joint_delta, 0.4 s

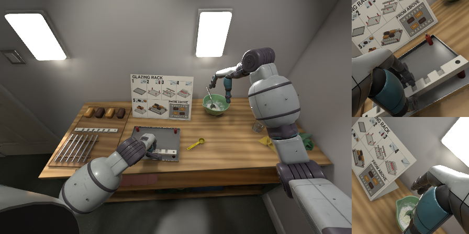R joints 50 22 -23 99 43 -91 -3, 741 -121 281, 0 0 -100, 82 57 0, 119, tips 21 -14 152, 30 130 154, 6 130 155. L joints 1 37 -22 135 4 -83 45, 446 208 62, 2 2 -100, -99 -11 -2, 20, tips 21 -38 153, 34 -79 155, 8 -79 155. Torso joints 566. Base. Camera 109 13 726, 67 12 -73, 17 -99 0

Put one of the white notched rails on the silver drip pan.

R501500500501500499500500t500500500i500500500m500500500 L499500500500500500500514t500508500i500491499m500491499 B500500500
